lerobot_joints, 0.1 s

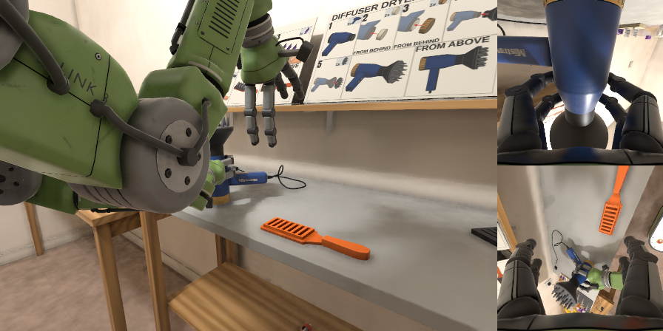R joints -14 -43 87 100 54 -143 -117, 449 -119 267, 54 9 -84, -83 -7 -55, 126, tips 18 -75 147, 18 74 147, -18 74 147, -18 -74 146. L joints -34 -34 58 59 -70 -81 31, 541 165 118, 83 56 0, -56 83 0, 68, tips 18 43 146, 18 -42 146, -18 -34 146, -18 35 146. Torso joints 735. Base. Camera -17 -416 293, 76 61 -22, 62 -78 -4
{"right_j1.pos": -13.7, "right_j2.pos": -42.9, "right_j3.pos": 87.0, "right_j4.pos": 99.9, "right_j5.pos": 53.9, "right_j6.pos": -143.3, "right_j7.pos": -116.8, "right_grip.pos": 100, "right_thumb_x.pos": 18.0, "right_thumb_y.pos": -74.6, "right_thumb_z.pos": 146.8, "right_index_x.pos": 18.4, "right_index_y.pos": 74.4, "right_index_z.pos": 146.7, "right_middle_x.pos": -18.4, "right_middle_y.pos": 74.1, "right_middle_z.pos": 146.7, "right_ring_x.pos": -18.4, "right_ring_y.pos": -74.4, "right_ring_z.pos": 146.1, "left_j1.pos": -34.5, "left_j2.pos": -33.8, "left_j3.pos": 57.7, "left_j4.pos": 58.9, "left_j5.pos": -69.6, "left_j6.pos": -81.5, "left_j7.pos": 31.2, "left_grip.pos": 54, "left_thumb_x.pos": 18.4, "left_thumb_y.pos": 42.7, "left_thumb_z.pos": 146.2, "left_index_x.pos": 18.4, "left_index_y.pos": -41.6, "left_index_z.pos": 146.2, "left_middle_x.pos": -18.4, "left_middle_y.pos": -33.5, "left_middle_z.pos": 146.5, "left_ring_x.pos": -18.4, "left_ring_y.pos": 34.5, "left_ring_z.pos": 146.4, "t1.pos": 735.4, "forward.pos": 0.0, "left.pos": 0.0, "turn_left.pos": 0.0}

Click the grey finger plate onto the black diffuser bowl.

{"right_j1.pos": -6.5, "right_j2.pos": -44.8, "right_j3.pos": 79.5, "right_j4.pos": 108.4, "right_j5.pos": 52.1, "right_j6.pos": -139.6, "right_j7.pos": -122.9, "right_grip.pos": 100, "right_thumb_x.pos": 18.1, "right_thumb_y.pos": -74.0, "right_thumb_z.pos": 146.8, "right_index_x.pos": 18.4, "right_index_y.pos": 74.2, "right_index_z.pos": 146.0, "right_middle_x.pos": -18.4, "right_middle_y.pos": 73.5, "right_middle_z.pos": 146.0, "right_ring_x.pos": -18.4, "right_ring_y.pos": -74.3, "right_ring_z.pos": 146.2, "left_j1.pos": -34.5, "left_j2.pos": -33.8, "left_j3.pos": 57.7, "left_j4.pos": 59.0, "left_j5.pos": -69.6, "left_j6.pos": -81.6, "left_j7.pos": 31.3, "left_grip.pos": 43, "left_thumb_x.pos": 18.4, "left_thumb_y.pos": 15.0, "left_thumb_z.pos": 140.7, "left_index_x.pos": 19.4, "left_index_y.pos": -0.6, "left_index_z.pos": 134.2, "left_middle_x.pos": -17.4, "left_middle_y.pos": 6.5, "left_middle_z.pos": 131.4, "left_ring_x.pos": -17.4, "left_ring_y.pos": -6.5, "left_ring_z.pos": 131.4, "t1.pos": 735.6, "forward.pos": 0.1, "left.pos": 0.0, "turn_left.pos": 0.0}
